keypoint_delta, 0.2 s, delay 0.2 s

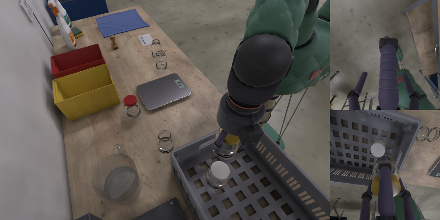R 134 418 229, 0 100 1, -94 0 35, 60. L 746 352 268, 0 100 0, -91 0 -42, 102. Camera 1520, -5 78 63, 100 6 0

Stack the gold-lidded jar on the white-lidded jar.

R492547464483500505516500492 L500500500
